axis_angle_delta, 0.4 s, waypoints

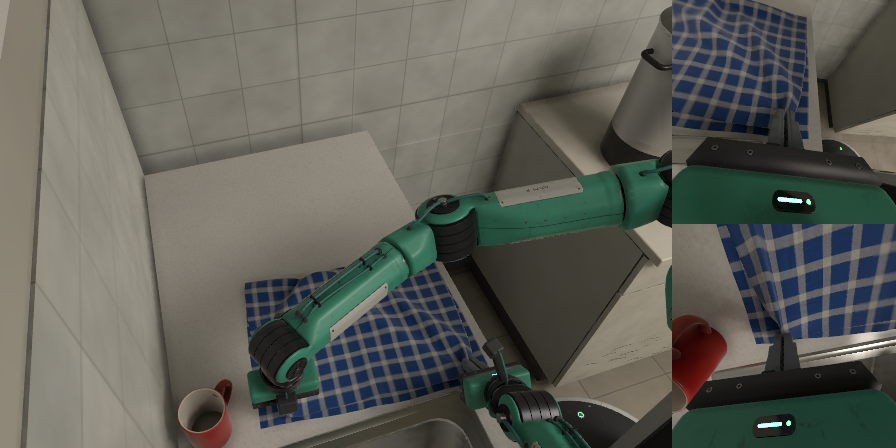R 793 -221 36, 1 -1 -100, -100 7 -1, 2. L 442 -194 38, -6 -75 -66, -100 8 0, 3. Camera 835 175 973, -21 -63 -75, -95 31 1

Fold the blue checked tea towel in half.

right position: 0.1 0.6 -1.4; rotation: 0.19 0.60 -0.77 0.1; gripper: 0.1
left position: 0.1 0.6 -1.4; gripper: 0.6
